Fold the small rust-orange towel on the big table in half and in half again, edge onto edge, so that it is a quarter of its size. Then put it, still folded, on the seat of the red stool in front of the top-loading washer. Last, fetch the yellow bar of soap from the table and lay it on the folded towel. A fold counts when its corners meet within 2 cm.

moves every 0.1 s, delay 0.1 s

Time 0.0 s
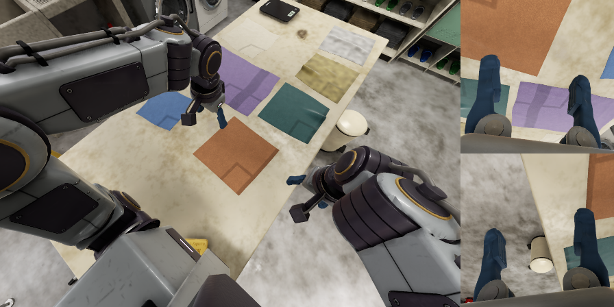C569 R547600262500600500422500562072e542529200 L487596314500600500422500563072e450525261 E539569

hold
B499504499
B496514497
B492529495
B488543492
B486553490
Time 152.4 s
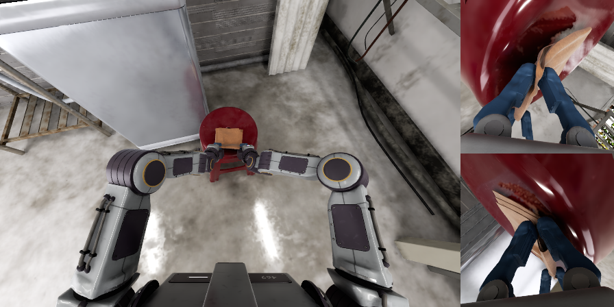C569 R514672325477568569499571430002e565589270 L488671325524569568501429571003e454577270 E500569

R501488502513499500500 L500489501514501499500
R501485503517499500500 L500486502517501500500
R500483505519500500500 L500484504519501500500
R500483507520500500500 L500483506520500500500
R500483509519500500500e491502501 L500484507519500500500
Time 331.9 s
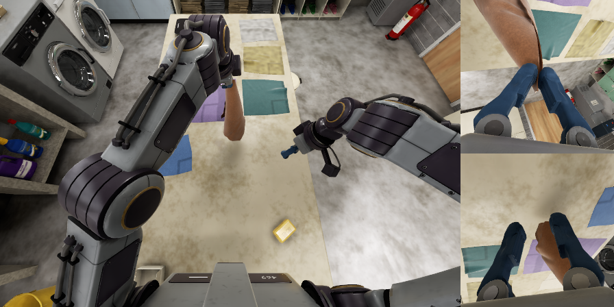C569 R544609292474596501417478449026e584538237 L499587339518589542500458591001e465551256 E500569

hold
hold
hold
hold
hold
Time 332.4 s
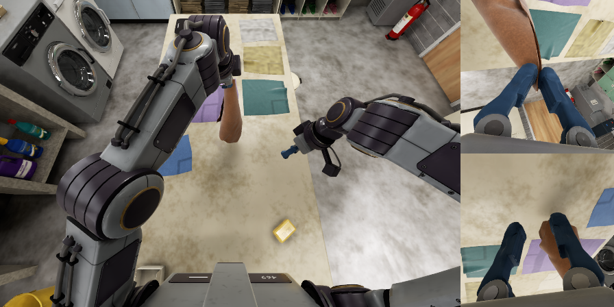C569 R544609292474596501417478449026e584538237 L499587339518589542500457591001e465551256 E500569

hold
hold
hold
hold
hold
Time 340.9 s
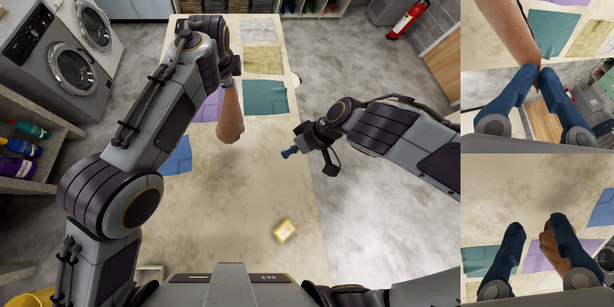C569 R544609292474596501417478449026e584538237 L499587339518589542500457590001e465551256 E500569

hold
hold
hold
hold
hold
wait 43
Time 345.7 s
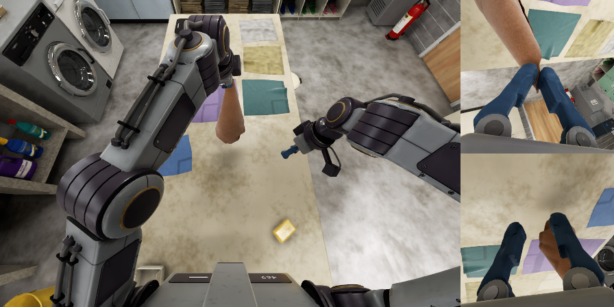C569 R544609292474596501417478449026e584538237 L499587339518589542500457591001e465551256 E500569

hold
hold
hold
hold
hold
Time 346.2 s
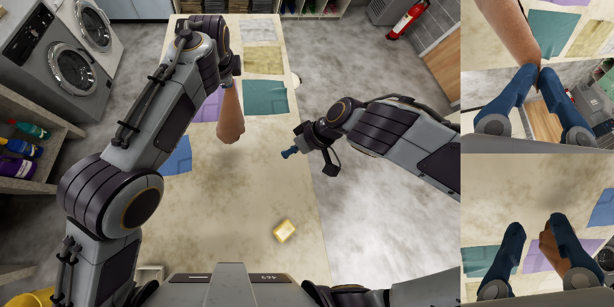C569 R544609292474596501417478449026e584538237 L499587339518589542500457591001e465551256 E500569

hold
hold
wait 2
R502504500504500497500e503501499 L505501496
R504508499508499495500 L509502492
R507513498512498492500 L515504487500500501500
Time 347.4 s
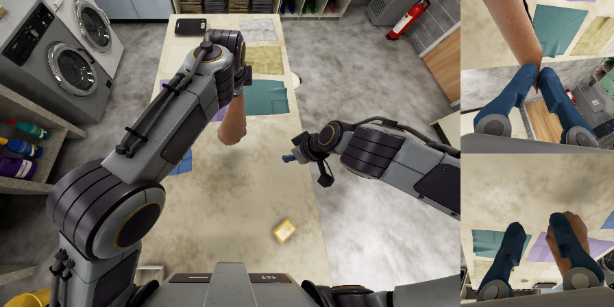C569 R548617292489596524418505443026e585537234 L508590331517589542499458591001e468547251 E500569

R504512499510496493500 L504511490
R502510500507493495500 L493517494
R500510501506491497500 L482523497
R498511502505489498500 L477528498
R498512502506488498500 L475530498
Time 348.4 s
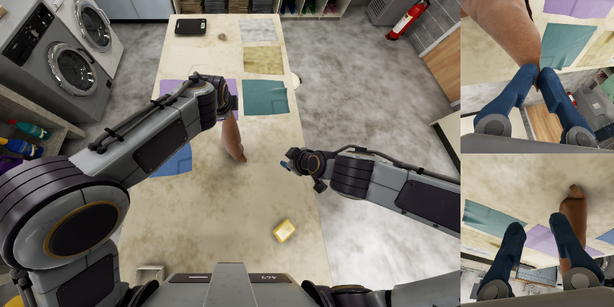C569 R548627293490591540436525427026e586539237 L495610327517589542499458591001e456543252 E500569

R494509503501497499500 L470530492
R493508504 L470529492
R492508504 L470529491
R493508504 L470528491
R493509504 L470528491
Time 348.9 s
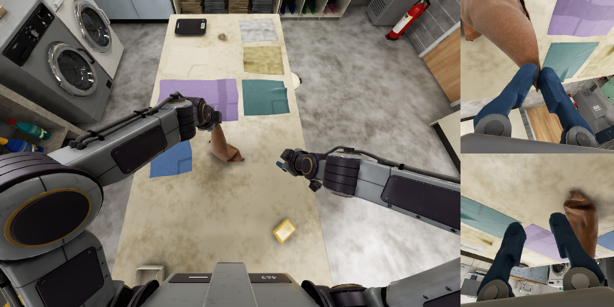C569 R546630294490591541438526426026e583540241 L484621324517589542499458591001e448543253 E500569

R493509504 L470528491
R493509504 L470529491
R492508505 L470528490
R491508505 L470527488501500500500
R490509505 L470526485501501499500e476506502
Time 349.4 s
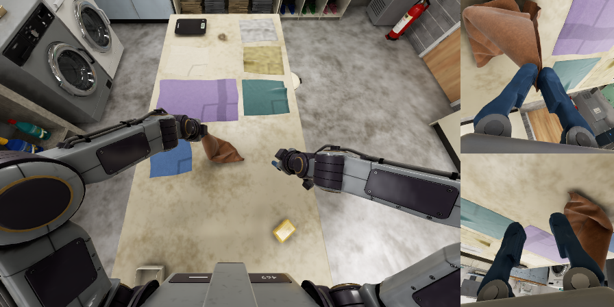C569 R543634296490591541438526426026e580542245 L470634320517589542499458591001e441545255 E500569

R489509505 L471524482502501498500e473505501
R488509506 L471523479502501498500e471505499
R488509506 L472522478503501498500
R488509506 L472522478503501498500
R487509506 L472522478503502497500
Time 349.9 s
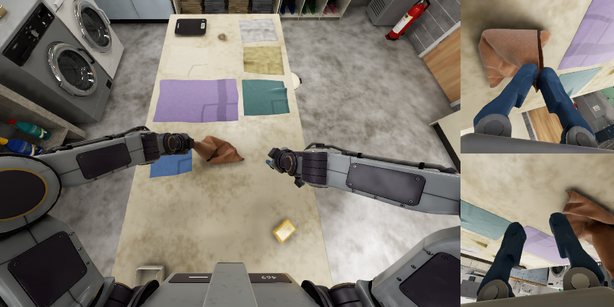C569 R538638298490591541438526426026e575544250 L459643313520587544499455589001e430547255 E500569

R487509506 L473521478503502497500
R488509505 L475520479
R490507505 L478518481502501498500
R492506504 L481515485502501498500
R494504504 L485512488502501498500
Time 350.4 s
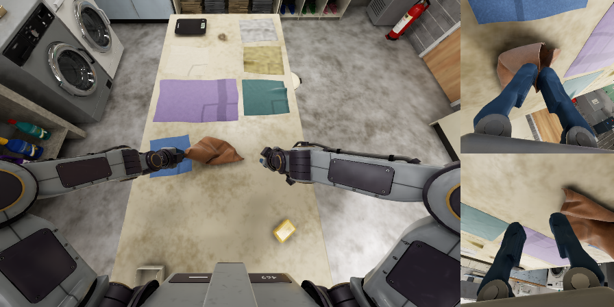C569 R533641300490591541438526426026e570546254 L449651304524585547500452588001e419551253 E500569

R496503502 L490508492
L495504496
hold
hold
hold
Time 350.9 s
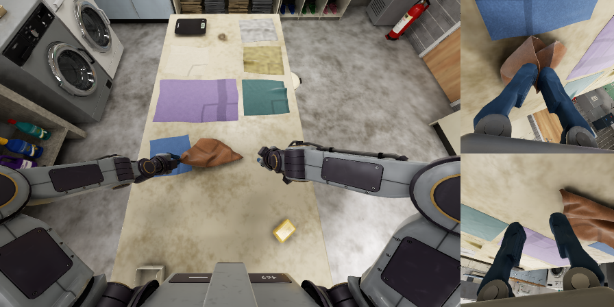C569 R532642301490591541438526426026e569547255 L446653302525584548499450587001e416553253 E500569

hold
R500500500
hold
hold
hold
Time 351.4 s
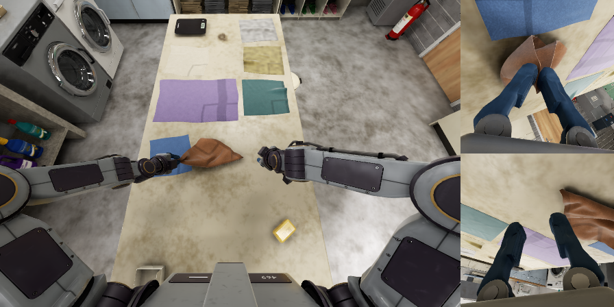C569 R532642301490591541438526426026e569547255 L446653302525584548499450587001e416553253 E500569

hold
hold
hold
hold
hold
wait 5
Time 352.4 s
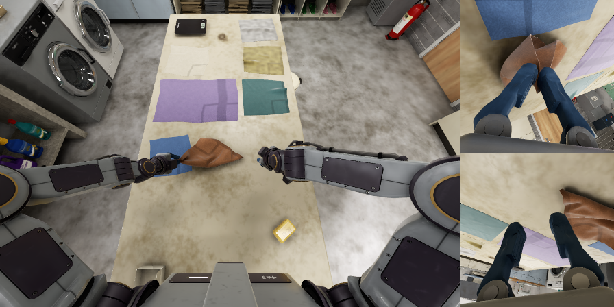C569 R532642301490591541438526426026e569547255 L446653302525584548499450587001e416553253 E500569

hold
hold
hold
hold
hold
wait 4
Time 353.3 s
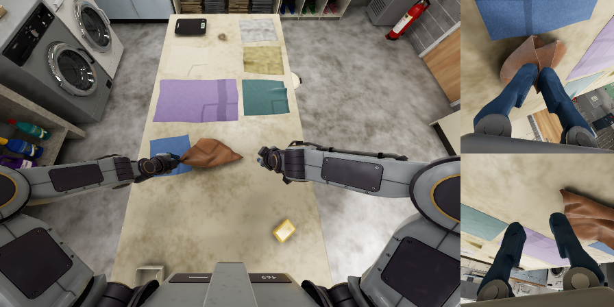C569 R532642301490591541438526426026e569547255 L446653302525584548499450587001e416553253 E500569

hold
hold
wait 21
R496502504499495499500
R492505508498490498500
R488508512497484497500
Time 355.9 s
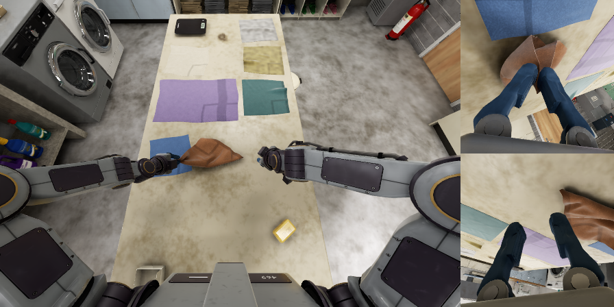C569 R531643302489591540442526423026e569548256 L446653302525584548499450587001e416553253 E500569

R485509514497481496500
R483510516496478495500
R482510517496477495500
R482511517496476495500
R483511517496477495500
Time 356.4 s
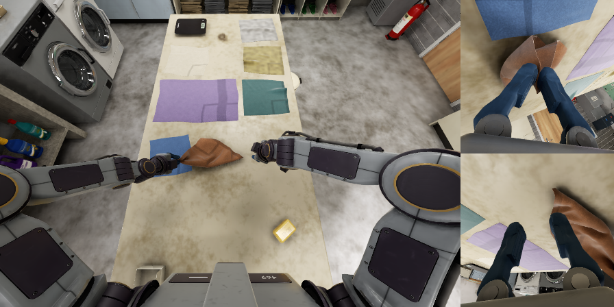C569 R525647309484594530469524408026e562552260 L446653302525584548499450587001e416553253 E500569

R483511517496477495500
R482511518496477496500
R482511518496476496500
R483511517497476495500
R483512515497477495500
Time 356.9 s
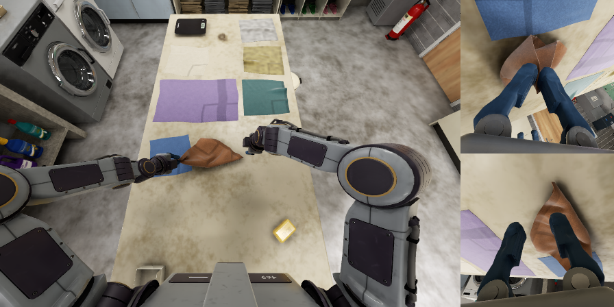C569 R518651315482596520499520402026e553560265 L446653302525584548499450587001e416553253 E500569

R482513514498477495500
R481515511499477494500
R480516509500476494500
R480517507500476494500
R480517507500477494500
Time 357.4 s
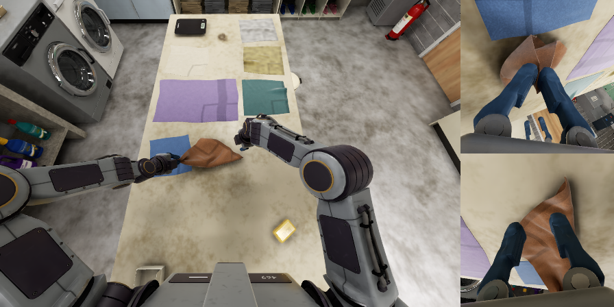C569 R511657320485598511533516407026e541570267 L446653302525584548499450587001e416553253 E500569

R481517507500477494500
R480517507500477494500
R481516506500478495500
R482515506501480495500
R486512505501484496500
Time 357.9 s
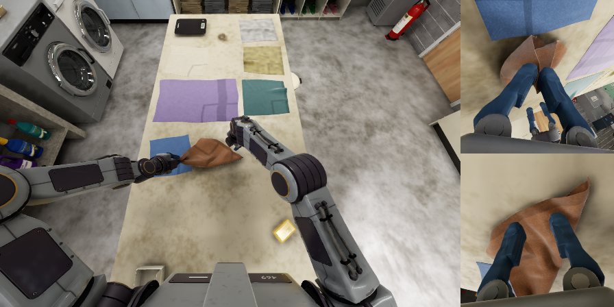C569 R502664323491599506565510425026e532584266 L446653302525584548499450587001e416553253 E500569

R489510503501487497500e488531495
R494506501500492498500
hold
hold
hold
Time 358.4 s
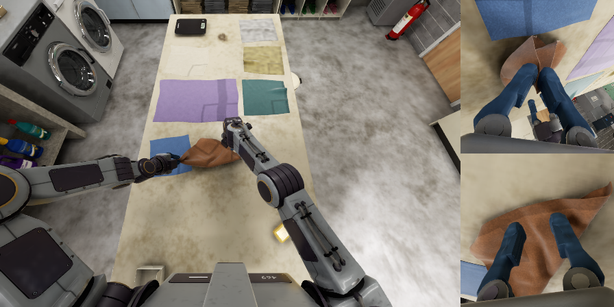C569 R499667324493600505574509433026e528592265 L446653302525584548499450587001e416553253 E500569

hold
hold
hold
hold
hold
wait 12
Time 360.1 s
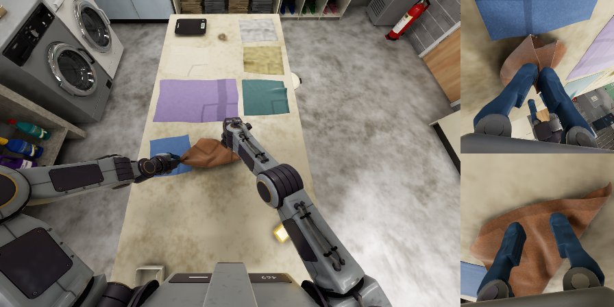C569 R499667324493600505574509433026e528592265 L446653302525584548499450587001e416553253 E500569

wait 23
L501500499
R501500498 L502500498 B502501500
R503500496 L503500496 B504503500
R505500494 L504500494 B506505500
R506500492 L506500492 B508506500
R508500489 L508500489 B509506500
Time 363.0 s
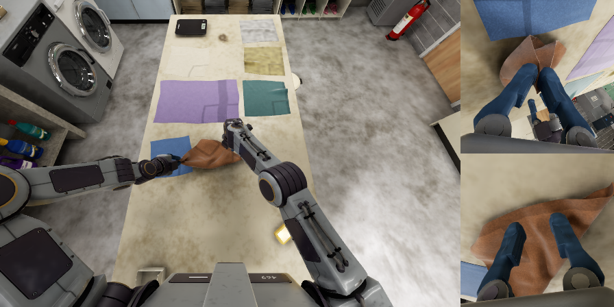C569 R501667322493600506573509433026e530588265 L447654300525584548499450587001e417552252 E500569

R509499488 L510500488 B510507500
R510499486 L510500487 B511508500
R511500484 L510500485 B513509500
R511500484 L511500485 B513510500
R512500484 L512500484 B513510500
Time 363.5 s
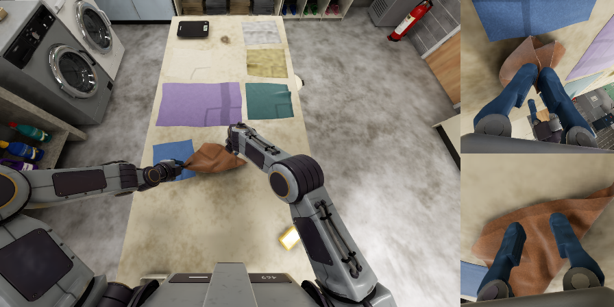C569 R505667316493600506573509433026e535579266 L452653294525584548499450587001e419551252 E500569

R512500483 L512500483 B513510500
R512500483 L512500483 B513509500
R512499485 L512500485 B513509500
R511500485 L511500485 B512508500
R510500486 L510500486 B511508500
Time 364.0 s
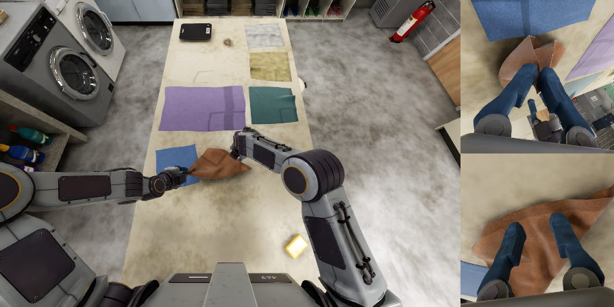C569 R510667309493600506573509433026e539572266 L456653287525584548499450587001e421550253 E500569

R509500487 L509500488 B509507500
R508500489 L508500489 B508506500
R506500491 L506500491 B506504500
R505500494 L505500494 B505503500
R503500496 L503500496
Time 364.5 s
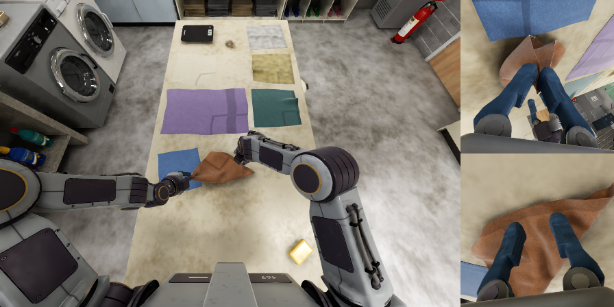C569 R513667305493600506574509433026e541569266 L459653284525584548499450587001e423549254 E500569

hold
hold
hold
hold
hold
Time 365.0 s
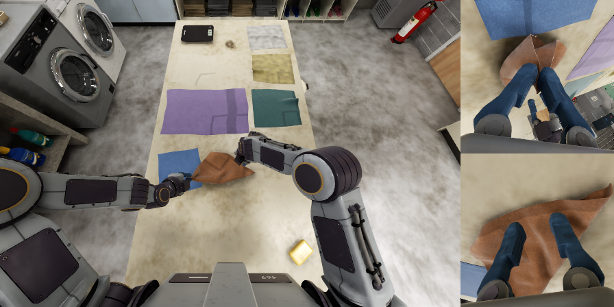C569 R513667305493600505574509433026e542568266 L459653283525584548499450587001e423549254 E500569

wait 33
R500499500 L500499500
Re501501498 Le500499494
Re502502497 Le501500490
Re503504495 Le501501485
Re503505494 Le501502482
Re503506494 Le501503481
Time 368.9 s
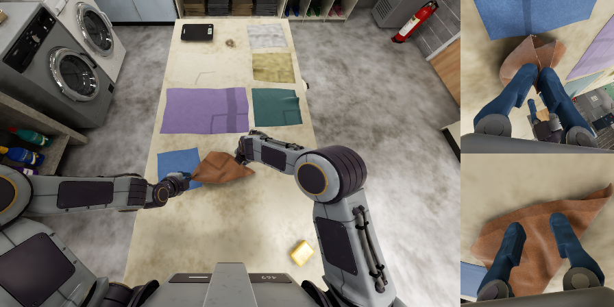C569 R513663305493600506573509433026e542565265 L459649283525584548499450587001e424546250 E500569

Re503507494 L500500500e501504481
R500500500e502506495 Le501504483
R500501500e502506496 L500501500e501504487
hold
hold
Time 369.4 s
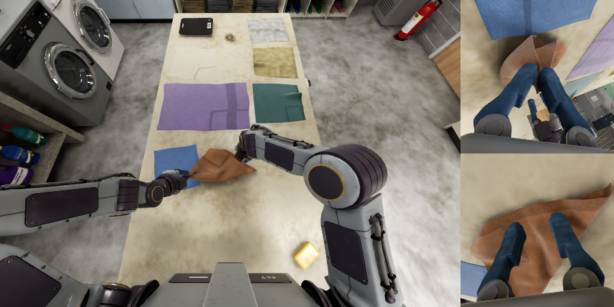C569 R513655305493600506573509433026e543560263 L459641283525584548499450587001e424539244 E500569

hold
hold
hold
R499501501
R490504505498496499500
R480507510497493498500
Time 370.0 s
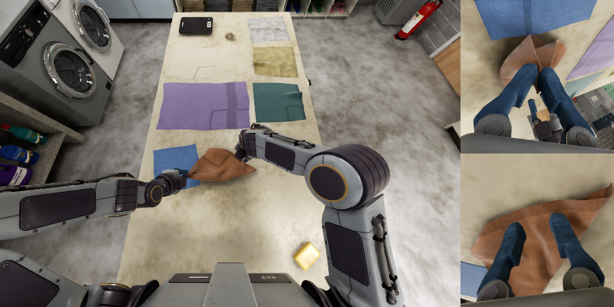C569 R512655306494600505574508433026e543560263 L459641283525584548499450587001e424539244 E500569

R471510514495489498500
R467511516495488498500
R469511515495489498500
R472509513496490498500
R481506508
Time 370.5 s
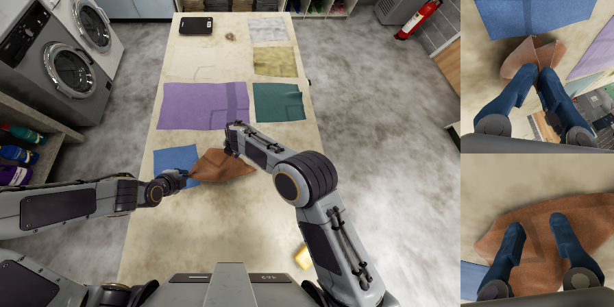C569 R501659312497600497583501445026e531574264 L459641283525584548499450587001e424539244 E500569

R489503504499496499500
hold
hold
hold
hold
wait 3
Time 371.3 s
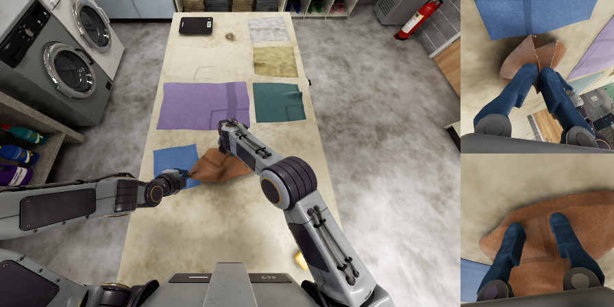C569 R498660313498600496585500448026e528578264 L459641283525584548499450587001e424539244 E500569

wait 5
R500502500
R500504500
R500505499
R500505499
R500505499500500501500
R500506499
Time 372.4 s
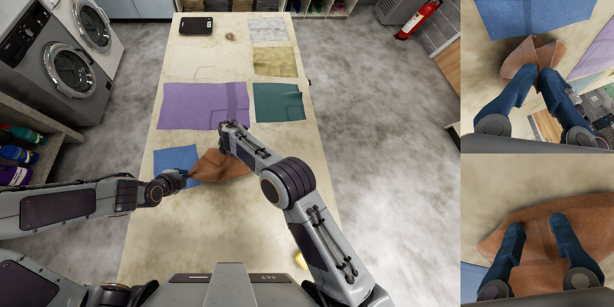C569 R498662312498600496585500448026e528579264 L459641283525584548499450587001e424539244 E500569

R500506500
R499506500
R499505500
R499506500
R500506500
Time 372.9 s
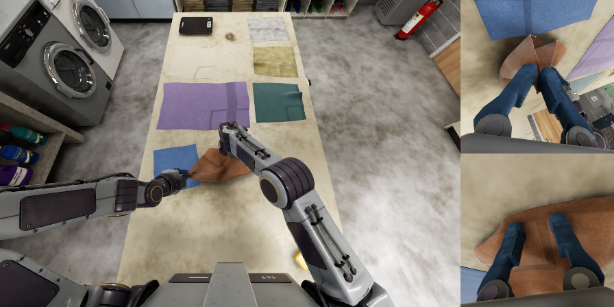C569 R498664312497600496585500448026e528580264 L459641283525584548499450587001e424539244 E500569

R500506500
R500506500
R500506500
R500506500
R500500500
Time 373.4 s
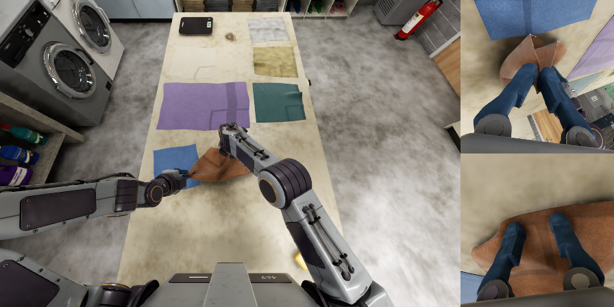C569 R498666312497600495585500448026e528582264 L459641283525584548499450587001e424539244 E500569

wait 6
R500502499
R500503499
R500504499
R500503499500501500490
R500503499500501500490
R500503499500500500490
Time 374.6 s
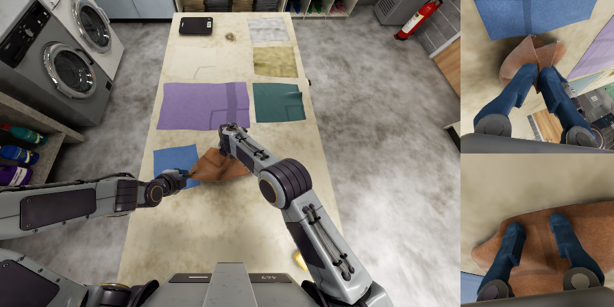C569 R498666312497600496585500447023e528582264 L459641283525584548499450587001e424539244 E500569

R499503499500500500490
R499503499500500500492
R500503499500500501493
R500502500
R500502500500500501495
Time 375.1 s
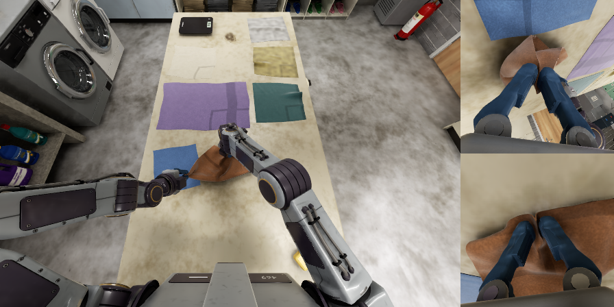C569 R498666312497600496585500447006e528582264 L459641283525584548499450587001e424539244 E500569

R500503500500500500500
hold
hold
R500503499
hold
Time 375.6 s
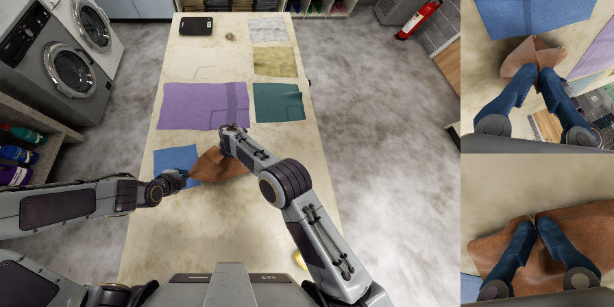C569 R498666312497600496585501447002e528582264 L459641283525584548499450587001e424539244 E500569

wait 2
R503492498499504502500
R506484497498508504500
R508474495497513505500
R510470495497514506500
R508470495497514505500
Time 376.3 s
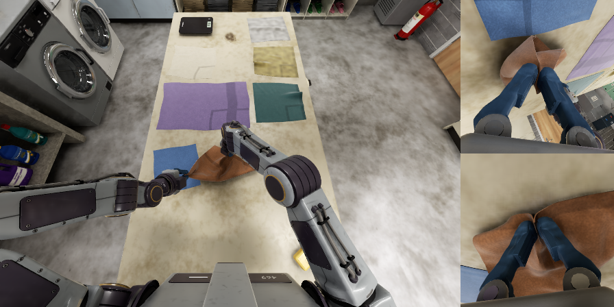C569 R500661311492600495579503439002e533574265 L459641283525584548499450587001e424539244 E500569

R507474495497511505500
R505482497497508503500
hold
R501497499
R500500500500500500500
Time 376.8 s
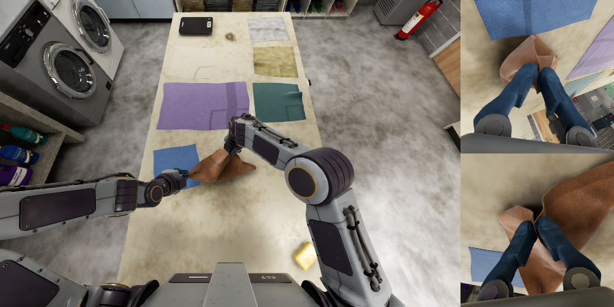C569 R502652310486599493571505430002e538568265 L459641283525584548499450587001e424539244 E500569

hold
hold
R500500500
hold
hold
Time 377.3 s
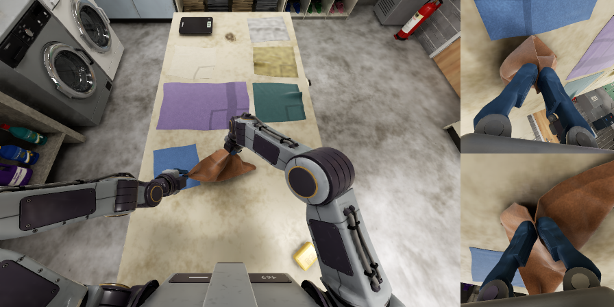C569 R502652310486599494571505430002e538568265 L459641283525584548499450587001e424539244 E500569

hold
hold
hold
hold
hold
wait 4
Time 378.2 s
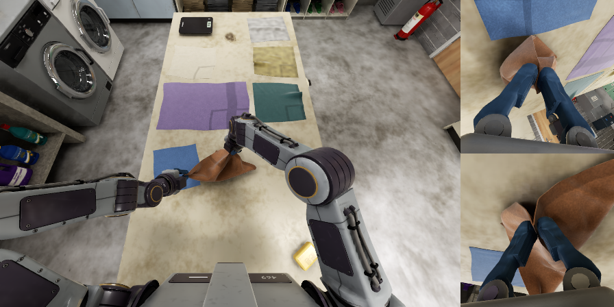C569 R502652310486599493571505430002e538568265 L459641283525584548499450587001e424539244 E500569

hold
hold
hold
hold
hold
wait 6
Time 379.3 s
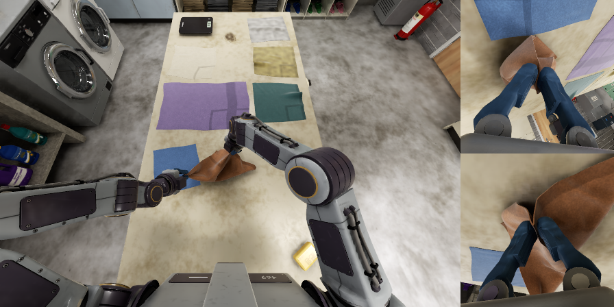C569 R502652310486599493571505430002e538568265 L459641283525584548499450587001e424539244 E500569

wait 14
R505491497500502501500 L502494500498500501500
R510481493501505502500 L505487500496500501500
R516469490502507503500 L509479500495499501500
R520462487502509503500 L512475500493499501500
R522458485502510503500 L512473500492499502500
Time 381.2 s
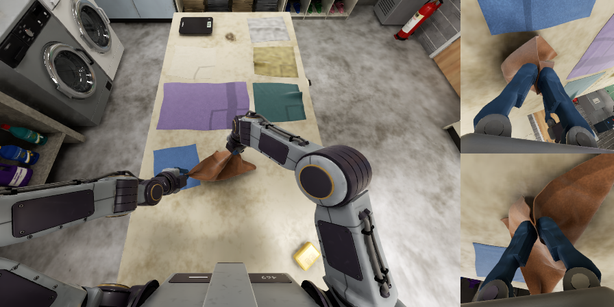C569 R505646308484599496567508426002e545558263 L461637283524586545500454589001e428534239 E500569

R523456484502511504500e537462481 L512471500492499503500
R524456483502511503500e538465478 L513471499492499503500
R524457481501510503500e537468475 L514470498492499502500
R524459476501509502500 L515471494492499501500
R523462471501509501500 L515470490493499501500e500492478
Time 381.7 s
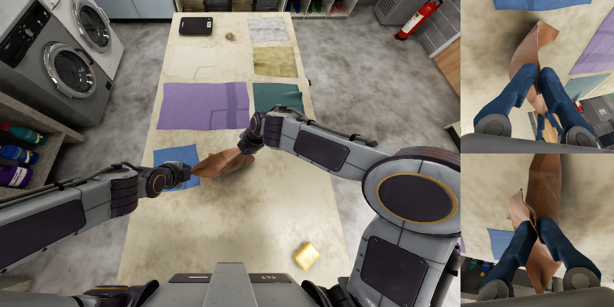C569 R516627300479598503553514417002e560543253 L467624282521592534499465594001e433528229 E500569

R523465467500509501500 L516471487493500501500e494494481
R522467465500509500500 L516471486494500501500e487498485
R522467465500508500500 L516471486494500501500e483501490
R523467464500508499500 L517470485494500501500e482503494
R523467464500508499500 L517470485494500501500e484503497
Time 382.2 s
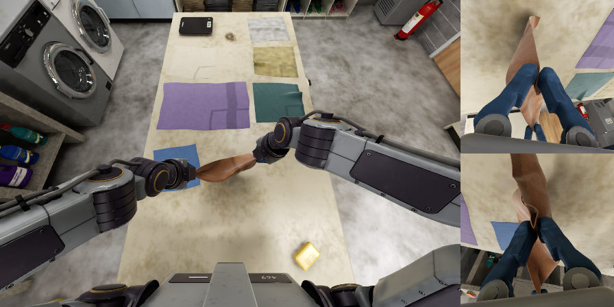C569 R524614288478597507544516412002e572533238 L473613277519594527499473596001e428527222 E500569

R522468465500509499500e531491460 L516471485494500501500e488503498
R520470467500508500500e534499466 L515473486494500501500e492502498
R519473470500507500500e534505473 L514475487495500501500e496501499
R517477474500506500500e530508480 L512479489495500501500e498500499
R514481479499505499500e524508486 L510483491e499500500
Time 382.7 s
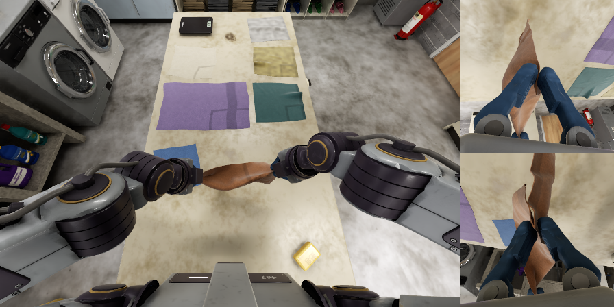C569 R532601274479597511534518407002e586533224 L479601271518596520500480598001e425527221 E500569

R508488486 L506490494497500500500
R504494493499502499500
hold
hold
hold
